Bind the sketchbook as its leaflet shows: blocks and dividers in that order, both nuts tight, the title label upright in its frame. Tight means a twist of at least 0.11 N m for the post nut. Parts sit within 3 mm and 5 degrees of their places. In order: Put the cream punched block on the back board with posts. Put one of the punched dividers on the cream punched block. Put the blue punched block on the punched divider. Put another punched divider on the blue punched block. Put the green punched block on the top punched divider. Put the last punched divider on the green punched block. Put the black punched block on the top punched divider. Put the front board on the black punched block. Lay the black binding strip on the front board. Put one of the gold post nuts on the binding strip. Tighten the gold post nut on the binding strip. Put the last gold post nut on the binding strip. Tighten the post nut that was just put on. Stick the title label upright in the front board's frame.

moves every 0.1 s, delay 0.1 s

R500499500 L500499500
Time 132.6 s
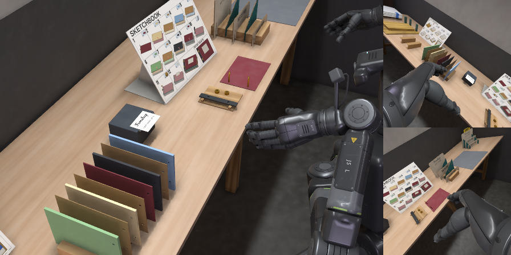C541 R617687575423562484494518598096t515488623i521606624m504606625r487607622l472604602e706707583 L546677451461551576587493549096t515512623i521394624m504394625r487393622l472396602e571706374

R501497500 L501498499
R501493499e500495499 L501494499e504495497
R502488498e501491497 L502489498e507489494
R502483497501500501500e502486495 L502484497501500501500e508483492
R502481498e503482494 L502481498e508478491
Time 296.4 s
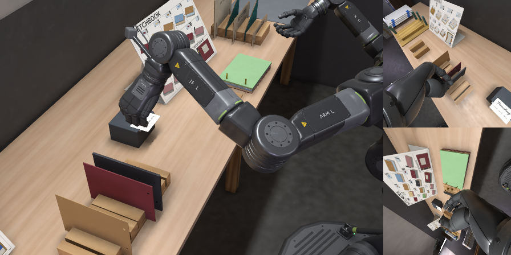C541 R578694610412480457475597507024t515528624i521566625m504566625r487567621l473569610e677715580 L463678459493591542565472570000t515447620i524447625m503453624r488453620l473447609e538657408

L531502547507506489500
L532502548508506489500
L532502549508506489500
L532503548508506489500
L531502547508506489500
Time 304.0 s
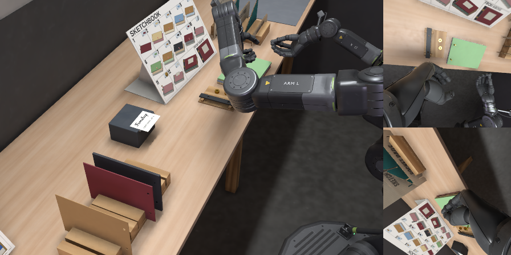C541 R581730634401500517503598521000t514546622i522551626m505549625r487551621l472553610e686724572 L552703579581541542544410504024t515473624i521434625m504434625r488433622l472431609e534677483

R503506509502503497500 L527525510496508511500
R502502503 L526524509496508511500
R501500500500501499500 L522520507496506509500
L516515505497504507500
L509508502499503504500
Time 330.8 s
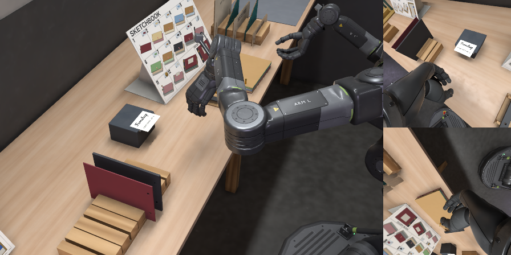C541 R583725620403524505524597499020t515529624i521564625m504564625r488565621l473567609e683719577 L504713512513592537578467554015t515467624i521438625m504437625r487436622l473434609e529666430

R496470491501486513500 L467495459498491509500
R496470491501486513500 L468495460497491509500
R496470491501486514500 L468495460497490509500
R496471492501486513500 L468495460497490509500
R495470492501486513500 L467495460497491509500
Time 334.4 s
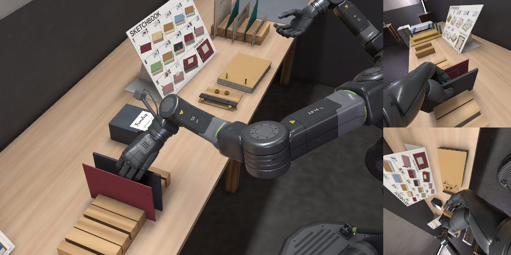C541 R578694610412480457477597503024t515527624i521566625m504566625r488567621l473569609e677715581 L452722454459589519551505586007t515465624i521442625m504444625r487444621l472441609e537663410

Lt500501500i500504500m501500500l500505500
Lt501489496i499506497m501503498r500504500l500505500
L502496501t502477491i499511495m501506497
L502485501t503468485i499515493m500508496r501504498
L503471503t503470486i499515493m500508496r501506497
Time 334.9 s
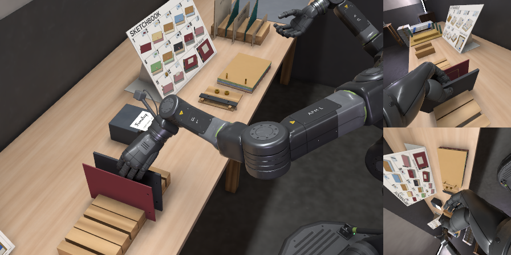C541 R577694610412480457477597503024t515527624i521566625m504566625r488567621l473569609e677715581 L452722454459589519551505586002t516464624i521446625m505447625r487449622l472448609e537662410

L508461511502502498500t503470486i498516493m500509495l500501500
R502498501 L515459520504504495500
L523466531507507492500
L528477538509508489500i501519492r501502499
L530484541510509487500
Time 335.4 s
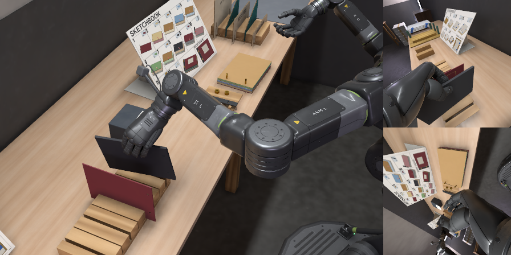C541 R578694610412480457477597503024t515527624i521566625m504566625r488567621l473569609e677715581 L458705462466590526556497583000t516461623i518444626m504448625r487452620l472450609e538660409

L531486543511510487500i503521491
R501499499 L531488544511510488500e494498509
L531488543510509488500t501473487e493499511
L532489544510509488500e492500514
L532491543510510487500
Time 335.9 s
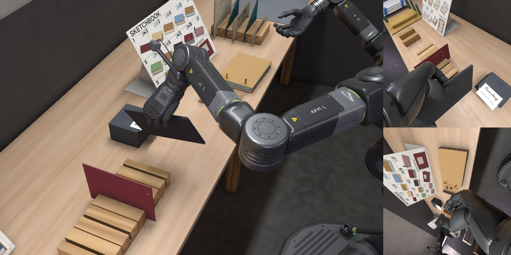C541 R577694610412480457477597503024t515527624i521566625m504566625r488567621l473569609e677714581 L474699485492588546565470570000t516461623i516444626m503448625r488452620l472450609e535659413

L531492544511510487500i503521490r500501500
L531493544511509488500
L531493544511509488500
L531492544510510487500t498471486i497516493m501508496r501504498
L531493543510510487500t498470485i495513494
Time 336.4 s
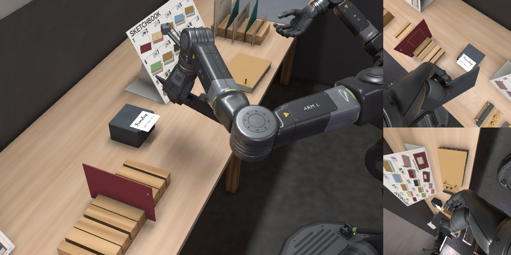C541 R577694610412480457477597503024t515527624i521566625m504566625r488567621l473569609e677715581 L491695509520577561565444550001t518463624i525447625m504448625r487449622l472450609e531661422

L532493544511510488500
L532494544511509488500e494505522
L532493545510509488500i499518492e494505526
L532493545510509488500e495507527
L531494544510509488500e496509528
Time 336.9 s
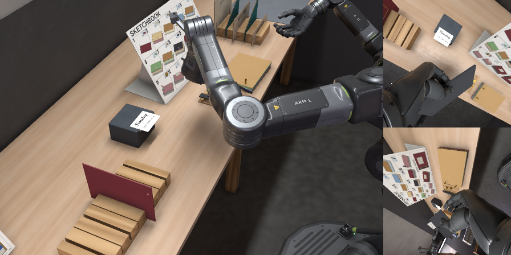C541 R577694610412480457477597503024t515527624i521566625m504566625r488567621l473569609e677715581 L508692532546558567557423527001t517461624i520444625m504447625r488451621l472450609e528664435

L531494545511510488500t498472486
L533494545511510487500
L533494544511509488500
L533495545510509488500
L532494545510509488500
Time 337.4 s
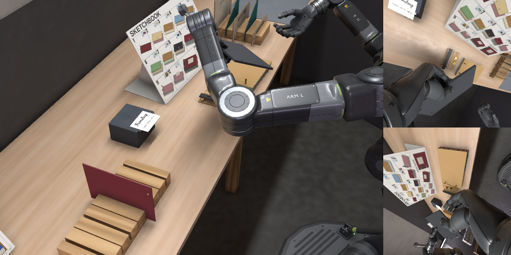C541 R577694610412480457477597503024t515527624i521566625m504566625r488567621l473569609e677715581 L525688556568532566541409503001t516462624i520444625m504447625r488451621l472450609e526670452

L532495545510509488500
L525495535508507490500
L519496525506505493500
L510497512504502496500t497472486
L505498504502501498500
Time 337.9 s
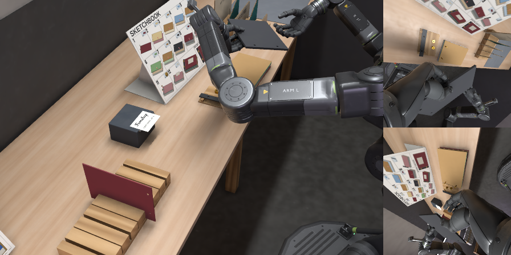C541 R578694610412480457477597503024t515527624i521566625m504566625r488567621l473569609e677715581 L539686576581510558522404485001t516462624i520444625m504447625r488451621l472450609e529676470

hold
hold
L501499500
hold
hold
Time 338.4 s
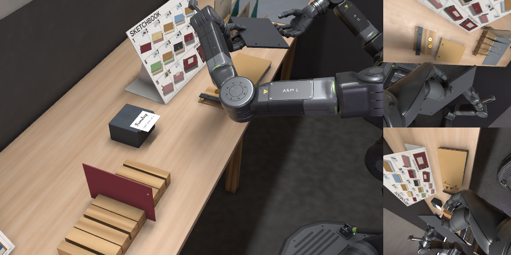C541 R578694610412480457477597503024t515527624i521566625m504566625r488567621l473569609e677715581 L540685577582507557521404483001t516462624i520444625m504447625r488451621l472450609e530677471

L502498499
hold
Lt496472487i500519492
hold
hold
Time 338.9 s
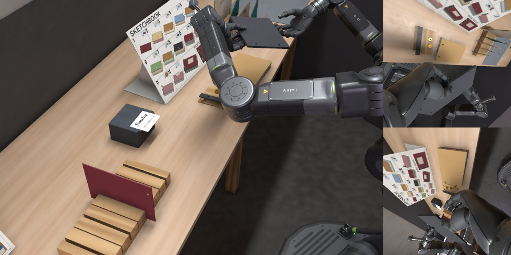C541 R578694610412480457477597503024t515527624i521566625m504566625r488567621l473569609e677715581 L541685577582507557521404483001t516462624i520445625m504447625r488451621l472450609e530677471

L501499499
Lt497471486i500516493m501507497
hold
L501499499
Lt497470485i497513494
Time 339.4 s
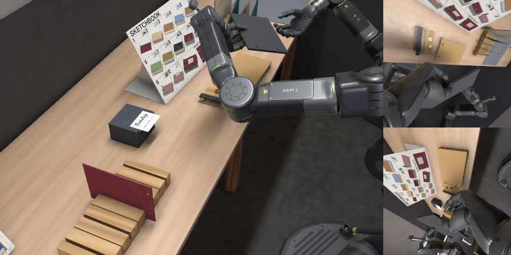C541 R578694610412480457477597503024t515527624i521566625m504566625r488567621l473569609e677715581 L541685577582507557521404483001t515463624i523446625m504447625r488449622l472450609e530677471

hold
R496498498502500501500 L501498499
R486495495505499504500 Li498515493r501506497
R479493493506499505500
R479493492505500504500
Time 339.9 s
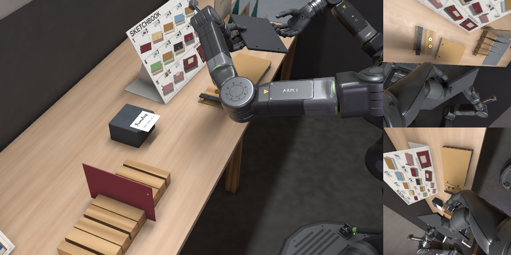C541 R574693609413479456473596507024t515527624i521566625m504566625r488567621l473569609e676715581 L541685577582507557521404483001t515463624i521446625m504447625r488449622l472450609e530677471

R482494491503500502500t500502500i500499500r500499500l500499500
R485495491t501507499i500497500m500499500
R489496493t500505500i500496500m500496500r500496500l500495500
Ri500496500r500496500l500495500
R500500499t500502500i500495500m500496500r500495500l500495500
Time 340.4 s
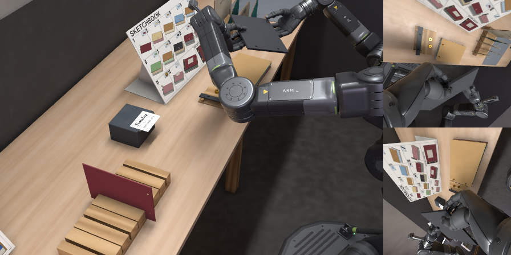C541 R565691605414479455471595511016t515532624i521563625m504564625r488564621l472565609e669713580 L540685577582507557521404483001t515463624i521446625m504447625r488449622l472450609e530677471

Rt500503500i500495500m500496500r500495500l500495500
Ri500495500m500496500r500495500l500495500
Rt500503500i500495500m500496500r500495500l500495500
Rt500503500i500495500m500496500r500495500l500495500
Rt500503500i500498500m500495500r500495500l500495500
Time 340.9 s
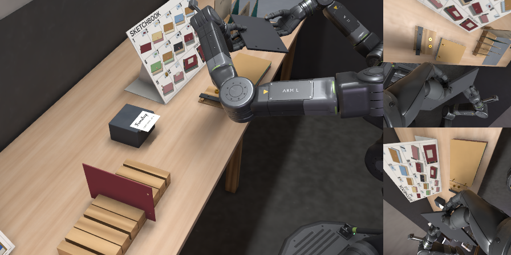C541 R565691605413479455471595511007t515535624i521556626m504558625r488556622l472558609e669713580 L540685577582507557521404483001t515463624i521446625m504447625r488449622l472450609e530677471

Rt500498500i500500499m500495500r500495500 Lt499471486
Rm500495500 Lt499485494i500508497m500504498r500503499
Rt500507498i499495499m500500499r500496500l500497500 Lt499500500i500501500m500501500r500500501
Rt502522493i499489497m501498498 Lt500501500i500499500m500499500r500499500l500499500
Rt503532487i499483494m501496497r501496498 Lt500501500i500498500m500498500r500498500l500498500
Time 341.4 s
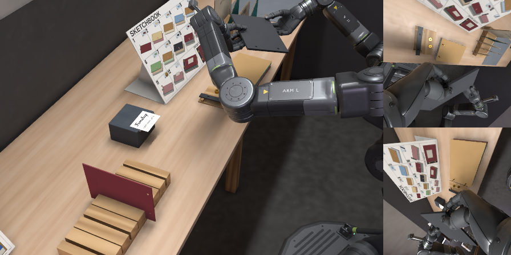C541 R565691605413479455471595511004t515535624i521555625m504554625r487551622l472552609e669713580 L540685577582507557521404483004t515465624i521445625m504447626r487448623l472450609e530677471

Rt504532485i499482492m501493497r501493497 Lt500501500i500498500m500497500r500497500l500497500
Ri498481491m500492496 Lt500502500i500497500m500497500r500497500l500496500
Lt500507500i500492500m500491500r501490499l500491500
Rt502531485m500493497 Lt500505500i500491500r500490500l500488500
Rr502493497 Li500492499r500492500l500492500
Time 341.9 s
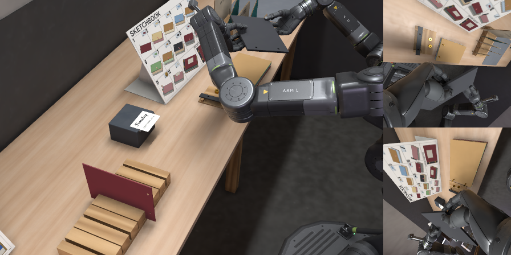C541 R565691605413479455471595511001t516537624i522554626m504553624r487551622l472551609e669713580 L540685577582507557520404483016t515469624i521438626m504439626r488441622l473442609e530677471

Li500495499l500493500
R503499501 L498499497t500501500i500499500m500499500r500498499l500496500e499497499
R506500502 L492498493i500502501e498495496
R509505506500502500500 L487497489t500502500i500502501m500498500r500498500l500498500
R510512510499506500500 L485497488m500499499
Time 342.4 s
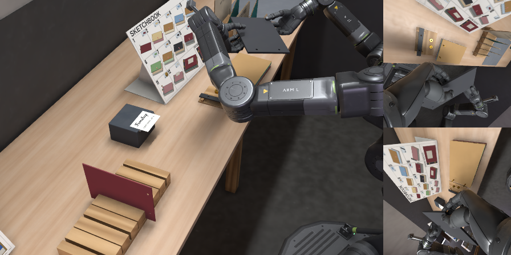C541 R566692606413479455471595511001t516537624i522554625m504553625r487550622l472551609e670713580 L538685575582507557520404483023t515471624i521433626m504434626r488435621l473433609e529676470

R511519515499511500500e511514490 L492500492499501502500
R512526519499515500500e513517486 L503506498498502504500
R513530522499518499500e515517484 L515513505496503506500
R514531523499518499500e515516484 L523519509494505509500
R514531523499518500500m501495498e512515483 L527523510492506511500
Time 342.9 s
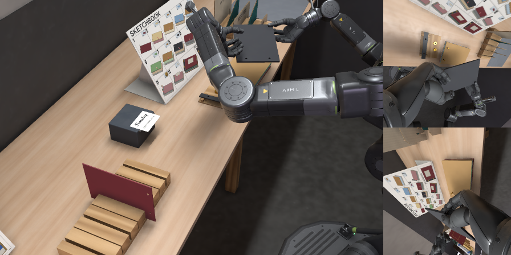C541 R571704616405480477476596516001t516536625i522553625m504552624r487550622l472551609e677720575 L538689574583515554526404486024t515473624i521434626m504433625r487433622l473432609e529675469

R514532523499518500500e510514482 L528524510492506511500
R513530522499518499500e506512483 L527523510493505511500
R512531522500518499500e503511483 L527524510492505511500
R512532522499518499500e505509486 L527525510492506512500
R512531522499518500500e507506491 L527523510492506512500
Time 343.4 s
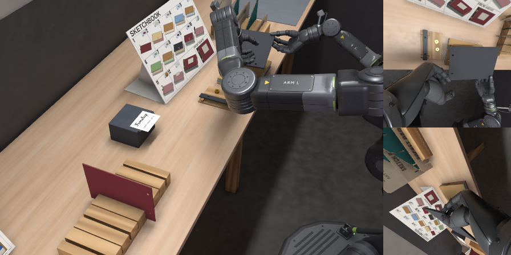C541 R578722630402482508484596523001t516536625i522553625m505553625r487550622l472551609e681727566 L552704579583538542544410496024t515473624i521434626m504433625r487433622l473432609e531675478

R511527519499515500500e504505493 L528524510492506511500
R508519513499511500500e501503495 L528524511492506511500
R505509508500507500500e502500500 L525522509493505510500
R502504503e504498504 L520517507495504509500
Re504498504 L513511504497503506500
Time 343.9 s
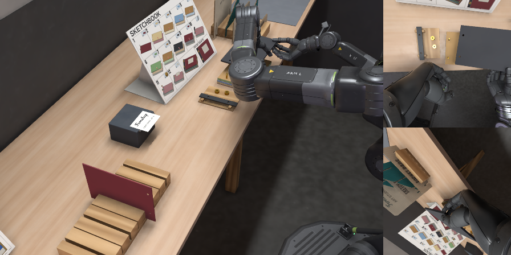C541 R582733638406482528489596525001t516536625i522553625m505553625r487550622l472551609e684729563 L565717584577558527560420502024t515473624i521434626m504433625r487433622l473432609e537674491

L507505501498501503500
L503501499499500501500
L501500499
R500498499
hold
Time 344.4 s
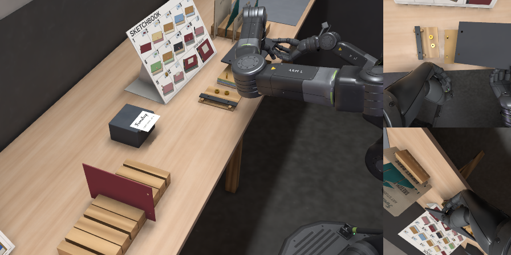C541 R582733638406483528490596525001t516536625i522553625m505553625r487550622l472551609e685729564 L568720585575562524563423503024t515473624i521434626m504433625r487433622l473432609e539674494

hold
hold
Rm500496498r501493496
hold
hold
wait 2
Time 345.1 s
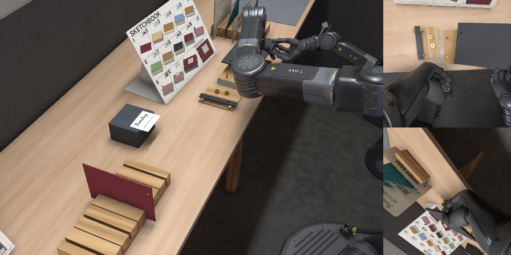C541 R582733638406483528490596525001t516537625i522553625m504553625r487550622l472551609e685729564 L568720585575562524563423502024t515473624i521434626m504433625r487433622l473432609e539674494

R500498498
hold
L500499498
hold
R500498499
R500498498
R497497495
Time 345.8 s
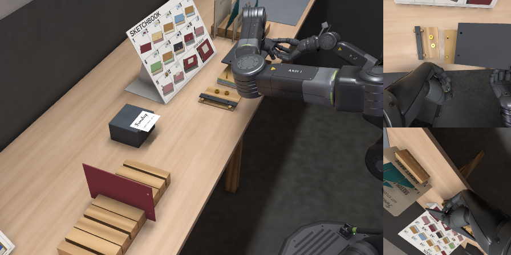C541 R582733638406483528490596525001t516537625i522553625m504553625r487550622l472551609e685729564 L567720584575562524563423502024t515473624i521434626m504433625r487433622l473432609e539675494

R494497490500498501500
R492499486500497502500
R492502485500496502500
R491506485
R493508488500497501500
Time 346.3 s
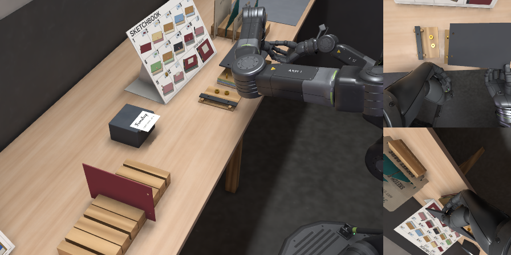C541 R578733633405481524487596525001t516537625i522553625m504553625r487550621l472551609e684729562 L567720584575562524563423502024t515473624i521434626m504433625r487433622l473432609e539675494

R495508490
R497505494
hold
R500500499
hold
